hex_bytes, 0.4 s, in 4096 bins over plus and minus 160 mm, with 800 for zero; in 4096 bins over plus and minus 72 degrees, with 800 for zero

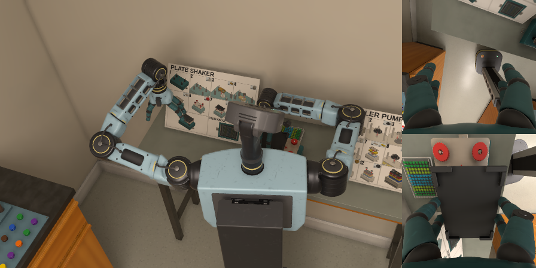R 86 1502 1273, -1 100 0, -38 0 -93, 96, tips 19 -56 131, 19 56 132, -19 56 132, -19 -56 131. L -293 1294 1254, 0 100 0, 99 0 -12, 112, tips 19 66 131, 19 -66 131, -19 -66 131, -19 66 131. Base. Camera 1638, -9 75 66, 99 12 0

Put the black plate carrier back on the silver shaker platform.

92578684F80080080046F800800800800800800800800800800800800800800800800800800000800800800800800800800800800800800800800800800
